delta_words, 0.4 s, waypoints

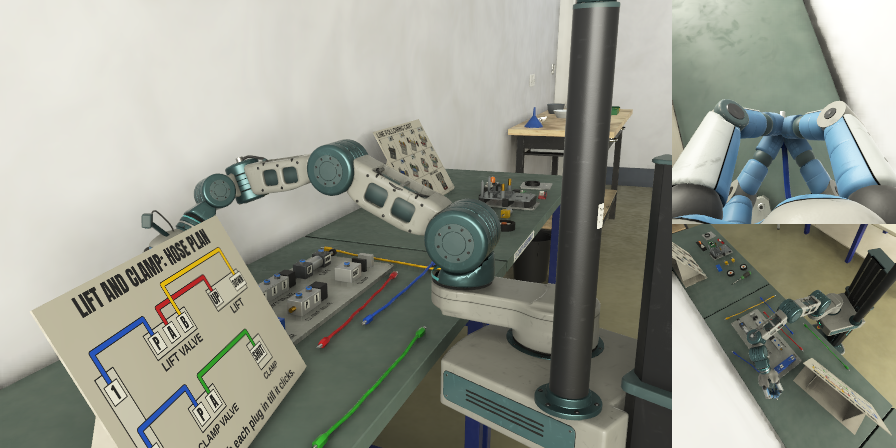R -371 447 1105, -46 71 -53, -20 49 85, 5, tips 0 -10 152, 7 0 151, 0 14 154, -14 0 154. Base. Camera 521, -1 26 97, 100 3 0

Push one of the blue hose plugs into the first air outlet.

R right 20 up 80 away 10 tipaway 4 cw 12 tipright 1 close 5t500514491i479500485m500472480r529500480 B499500500
